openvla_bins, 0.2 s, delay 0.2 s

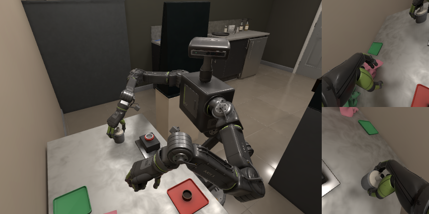R -241 154 994, 1 85 53, -66 41 -64, 52, tips 15 13 124, 24 81 125, 6 80 125, -9 40 60, -21 41 55. L -51 257 581, 1 85 53, 99 6 -12, 50, tips 16 -14 124, 24 -80 125, 6 -80 125, -10 -40 66, -22 -39 60. Base. Camera 1523, -1 -85 -53

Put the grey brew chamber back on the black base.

137 104 109 128 124 125 100 127 126 128 128 129 128 128 129 129 127 129 127 128 129 127 128 128 128 128 128 128 135 128 128 128 128 128 128 128 128 128 128 128 128 128 128 128 128 128 128
